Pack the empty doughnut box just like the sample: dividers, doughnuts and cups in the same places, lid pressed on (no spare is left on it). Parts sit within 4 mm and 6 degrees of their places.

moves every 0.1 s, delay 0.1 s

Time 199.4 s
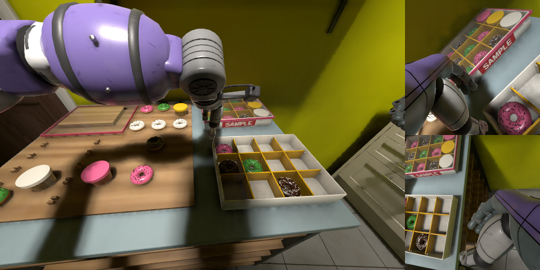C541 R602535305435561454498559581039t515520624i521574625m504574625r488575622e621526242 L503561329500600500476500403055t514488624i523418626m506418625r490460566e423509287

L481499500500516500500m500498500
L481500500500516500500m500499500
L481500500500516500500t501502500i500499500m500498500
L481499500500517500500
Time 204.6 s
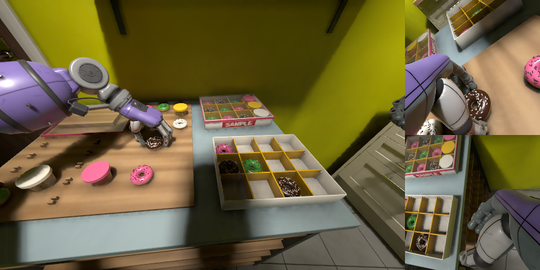C541 R601535305435561454498559581039t515520624i521574625m504574625r488575622e621526243 L458574328500600499400500492057t515489625i524417626m506418625r490460566e392531270

Lt500497500i500505500m500505500r500499500
Lt500496500i500505500r500500501
Lt500497500i500501500m500501500r500501500
Lt500494499i500501499m500501499r500500497
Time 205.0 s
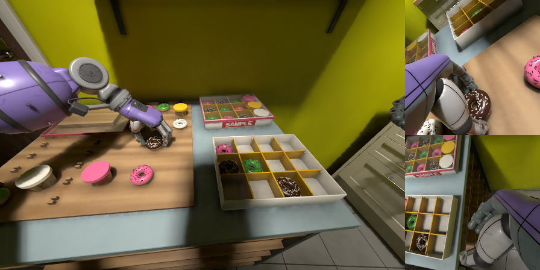C541 R601535305435561454498559581039t515520624i521574625m504574625r488575622e621526243 L458574328500600499400500492051t515487625i524421626m506421625r490459566e392531270

hold
Lt500494499i500503499m500504499r500500497
Li500504500r500500497
hold
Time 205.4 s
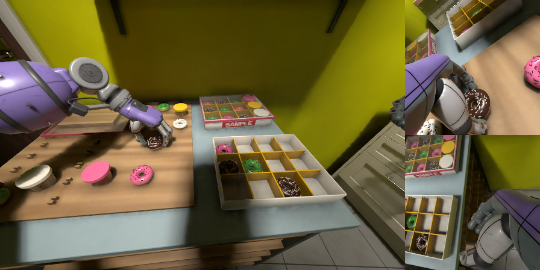C541 R602535305435561454498559581039t515520624i521574625m504574625r488575622e621526243 L458574328500600499400500492050t515486624i524421625m506421625r490460563e392531270

Li500503500r500499497
Lm500503500
L500498500
L500496500
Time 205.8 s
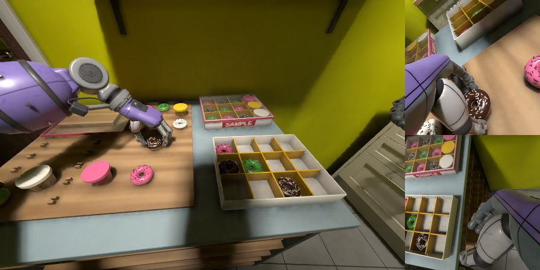C541 R602535305435561454498559581039t515520624i521574625m504574625r488575622e621526243 L458574328500600499400500492050t515486624i524421625m506421625r490459559e392531270

L500492500
L500487500
L504481500
L509478499
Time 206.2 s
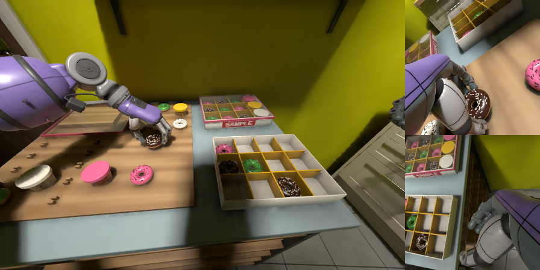C541 R602535305435561454498559581039t515520624i521574625m504574625r488575622e621526243 L458569328500600500400500492050t515486624i524421625m506421625r490459559e392529270

L516482499
L523489498e509492509
L528496498500501500500
L530499499
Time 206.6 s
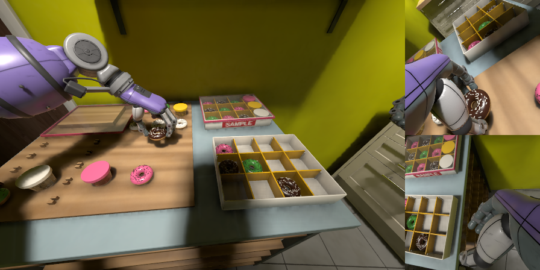C541 R602535305435561454498559581039t515520624i521574625m504574625r488575622e621526243 L466563327500600499400500492050t515486624i524421625m506421625r490459559e396525274

L531499499
L532499497
L531499497e514495510
L531499498
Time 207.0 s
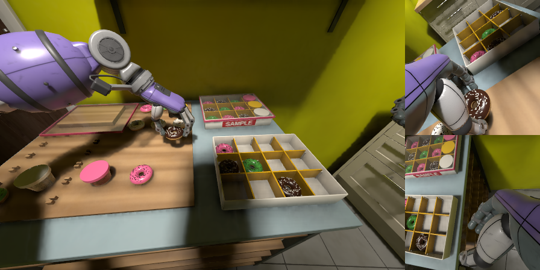C541 R602534305435561454498559581039t515520624i521574625m504574625r488575622e621526243 L479562327500600499400500493050t515486624i524421625m506421625r490459559e403524279

L531499498
L532500497t501494500i499502500
L531499496501501500500
L530499496e518494509
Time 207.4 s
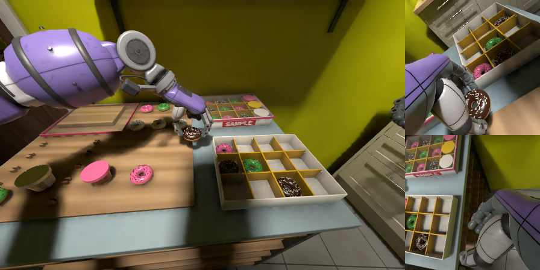C541 R602535305435561454498559581039t515520624i521574625m504574625r488575622e621526243 L492562326499600499400499493050t515486624i524421625m506421625r490459559e411523284

L530499497
L530499497
L530500497
L530499497
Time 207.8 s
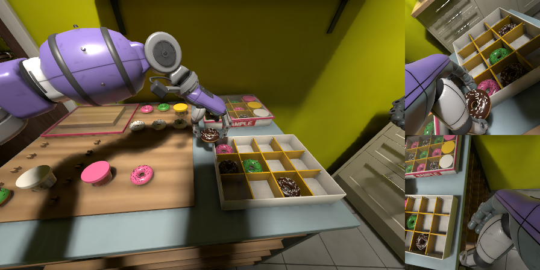C541 R601535305435561454498559581039t515520624i521574625m504574625r488575622e621526243 L505562324499600500400499494050t516486624i523421625m506421625r490459559e420522289

L529498498e521495507
L530498498
L530499498500501499500
L530500497
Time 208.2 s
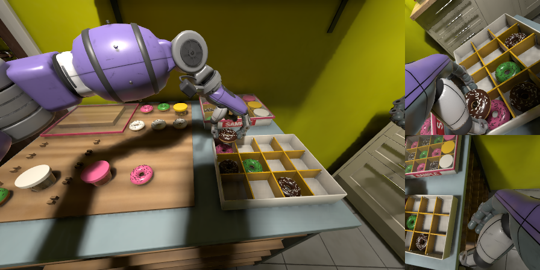C541 R602535305435561454498559581039t515520624i521574625m504574625r488575622e621526243 L518561323499600500400499494050t516486624i523421625m506421625r490459559e430520292

L526503497
L520506498501500500500e517498503
L514507498
L509505499
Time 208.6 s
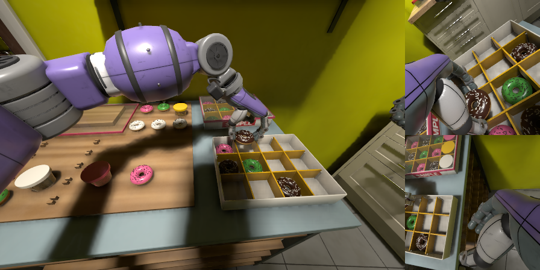C541 R601535305435561454498559581039t515520624i521574625m504574625r488575622e621526242 L528563322500600500400500495050t516486624i523421625m506421625r490459559e437520293

L504504500
hold
hold
hold
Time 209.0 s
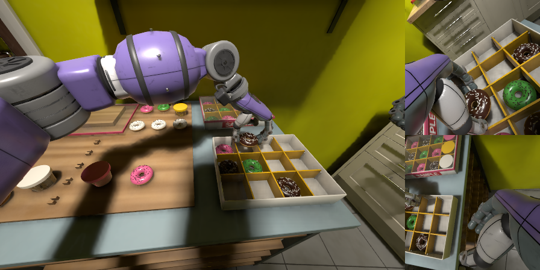C541 R602535305435561454498559581039t515520624i521574625m504574625r488575622e621526243 L530564322500600500400500495050t516486624i523421625m506421625r490459559e438521294

L500501500
L500502500
L500503499
L499503499t499495500m500504499
L499503499
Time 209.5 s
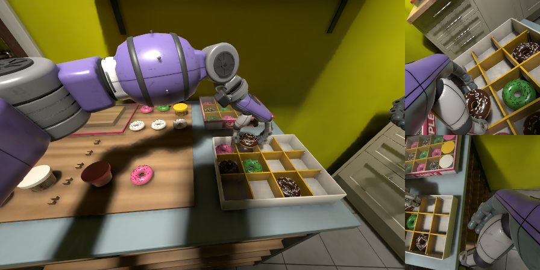C541 R602535305435561454498559581039t515520624i521574625m504574625r488575622e621526243 L530566322500600500400500495050t516486624i523421625m506421625r490459559e438521294

L499503500
L500503500
hold
hold
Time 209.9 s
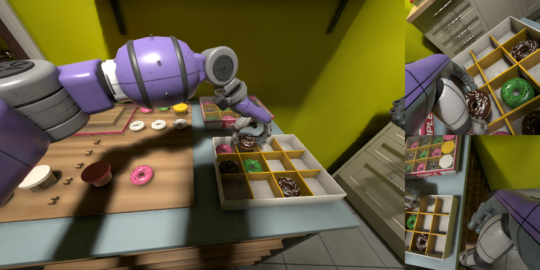C541 R602535305435561454498559581039t515520624i521574625m504574625r488575622e621526242 L530567322500600500400500495050t515486625i523421625m506421625r490459559e438522294

hold
Lt500495499m500502499
Lt500496500i500501500
L499500500t500497500m500502500r500500501
Lr500500502
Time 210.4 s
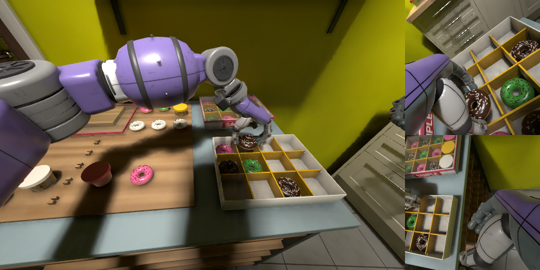C541 R602535305435561454498559581039t515520624i521574625m504574625r488575622e621526243 L529567322500600500400500495051t515487625i524421625m506421625r490459560e438522294

Lm500501500
Lt500497500r500501502
hold
Lt500498500
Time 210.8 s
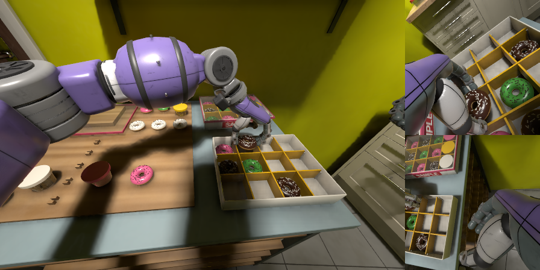C541 R602535305435561454498559581039t515520624i521574625m504574625r488575622e621526243 L529567322500600500400500495051t515487625i524421625m506421625r490460562e438522294

Li500501500r500500501
Lt500499500i500501500m500501500
Lt500499500i499500500m500499500r500500499
Lt500501500i500499500r500500499
Lt500502500i500498500m500498500
Lt500503500i500497500m500498500
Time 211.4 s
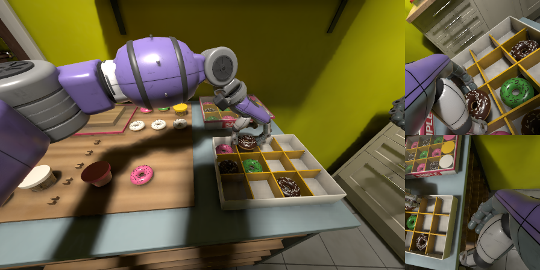C541 R602535305435561454498559581039t515520624i521574625m504574625r488575622e621526243 L529567322500600500400500495053t515488625i523420625m506420625r490459562e438522294

Lt500503500i500496500m500497500
Lt500504500i500495500m500495500r500500502
Lr500500503
Lr500500503
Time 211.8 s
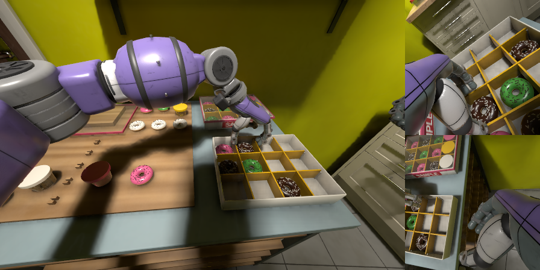C541 R602535305435561454498559581039t515520624i521574625m504574625r488575622e621526243 L529567322500600500400500495061t515491625i523415625m506415625r490460563e438522294

Lr500500502
hold
Lr500500501
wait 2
L499497500
L498493501
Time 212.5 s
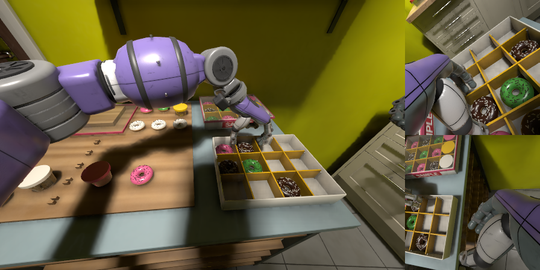C541 R602535305435561454498559581039t515520624i521574625m504574625r488575622e621526243 L529567322500600500400500495064t515493625i523414625m506414625r490460566e437522293

L495490502500497500500
L490489504500493500500i500499500m500499500
L483492506500489500500
L478496508500486500500t500501499e479489494
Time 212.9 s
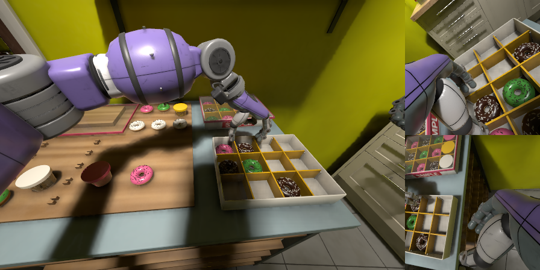C541 R602535305435561454498559581039t515520624i521574625m504574625r488575622e621526242 L526562323500600501401500488064t515493625i523414625m506414625r490460566e433519292

L476499509500485500500
L475498509499485500500t500501500i500499500m500499500
L474498509499485500500
L474499509500485500500
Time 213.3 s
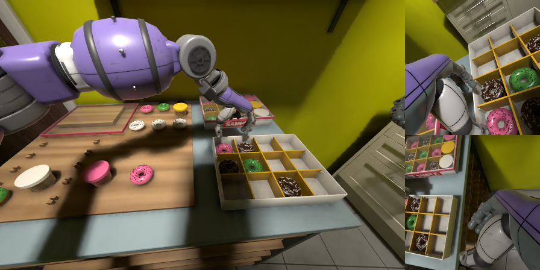C541 R602535305435561454498559581039t515520624i521574625m504574625r488575622e621526243 L516561327500600500406500466066t515494624i524413625m506413625r490460566e424515289

L474499510500484500500e481490491
L475499510500484500500t500501500
L474499510500484501500
L474499509500485501500i500499500m500499500
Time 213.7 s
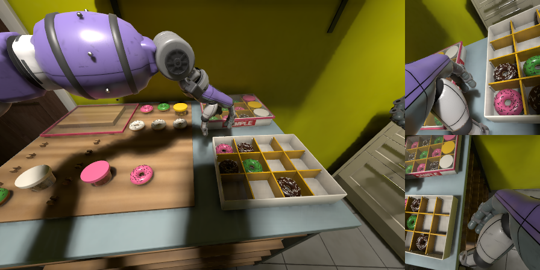C541 R602535305435561454498559581039t515520624i521574625m504574625r488575622e621526243 L505561331500600500416500445067t515494625i524413625m506413625r490460566e416512285

L475499509500485500500
L475500510500484500500
L475500511500484500500e489494492
L476500511500485500500i500499500
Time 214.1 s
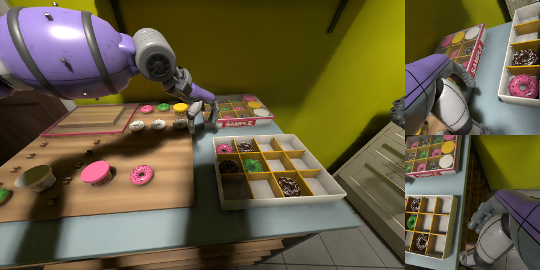C541 R602535305435561454498559581039t515520624i521574625m504574625r488575622e621526243 L494561335500600500431500428068t515494625i524412625m506412625r490460566e410510281

L477499511500485500500
L477499512500485501500t500501500m500499500
L477499512500484501500
L476500512500484500500e494495494
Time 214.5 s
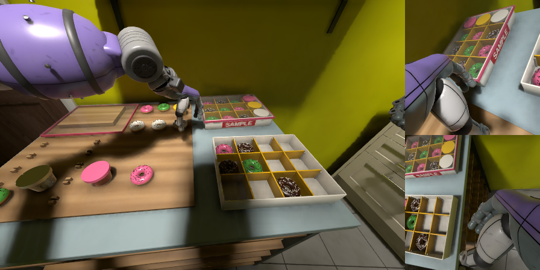C541 R602535305435561454498559581039t515520624i521574625m504574625r488575622e621526242 L484561340500600500449500414069t515495625i524411625m506411625r490460566e407509279

L476499512500486500500
L474498515500487500500
L473499518500489500500
L471500520500490500500
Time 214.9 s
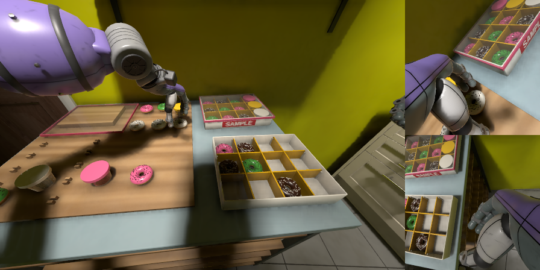C541 R602535305435561454498559581039t515520624i521574625m504574625r488575622e621526243 L473560346501600499468500405069t515495625i524411625m506411625r490460566e404508277

L471501522500491501500
L471501524500491501500e500500500
L472500526500491500500
L473499526501491500500
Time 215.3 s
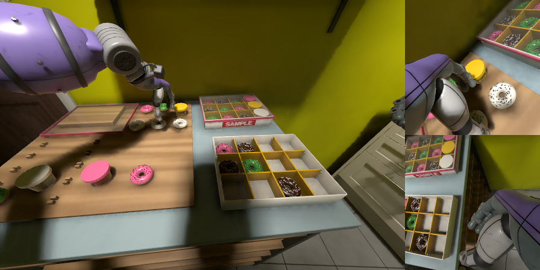C541 R601535305435561454498559581039t515520624i521574625m504574625r488575622e621526242 L461560355500600499481499402069t515495625i524411625m506411625r490460566e404510277

L473501527500491500500
L474502527500492501500
L474501527501492501500
L473500527501491500500
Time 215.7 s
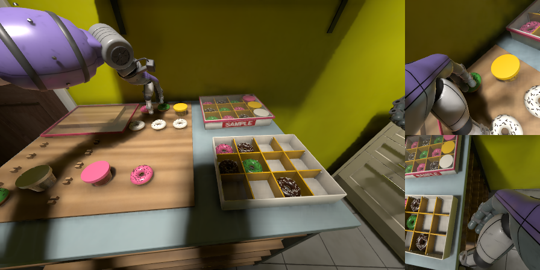C541 R602535305435561454498559581039t515520624i521574625m504574625r488575622e621526243 L449561367500600499493499400069t515495625i524411625m506411625r490460566e407512280

L475500526500491500500
L475502526500491500500
L479507523501494501500e514505508
L483512518501496501500
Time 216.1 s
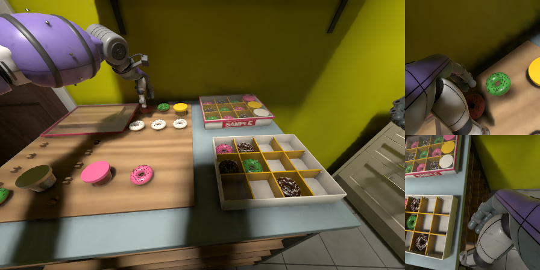C541 R602535305435561454498559581039t515520624i521574625m504574625r488575622e621526243 L439561378501600499506499400069t515495625i524411625m506411625r490460566e413515284

L489511511
L494508506
hold
hold
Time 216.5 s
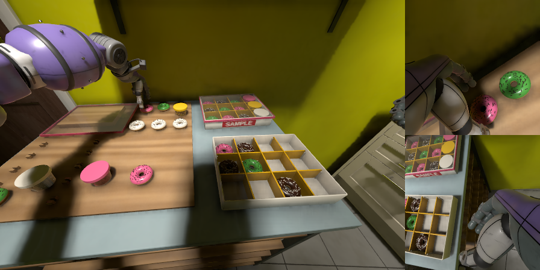C541 R602535305435561454498559581039t515520624i521574625m504574625r488575622e621526243 L434565382500600499508499400069t515495625i524411625m506411625r490460566e415517286

L500500500
hold
hold
L500501500
L500502501
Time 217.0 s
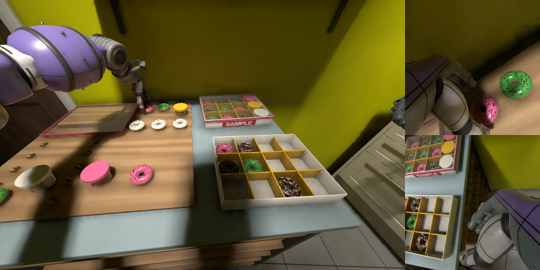C541 R602535305435561454498559581039t515520624i521574625m504574625r488575622e621526243 L434565382500600499508499400069t515495625i524411625m506411625r490460566e415517286

L501504501
L502505501
L501506501m500501500
L501506501501501500500
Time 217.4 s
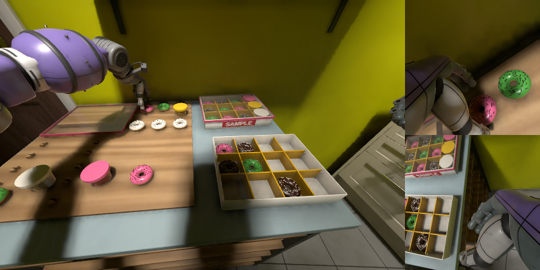C541 R602535305435561454498559581039t515520624i521574625m504574625r488575622e621526243 L435567383500600499508499400069t515495625i524411625m506411625r490460566e416518286

L501506501
L500506500
L500506501
L500506501
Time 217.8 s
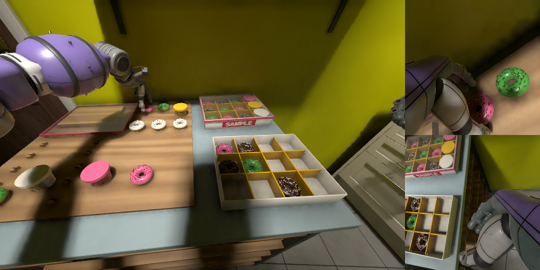C541 R602535305435561454498559581039t515520624i521574625m504574625r488575622e621526243 L435570383500600500507500400069t514495625i524411625m506412625r490460566e415520286

L500505500
L500505499
L500505499
L500505500
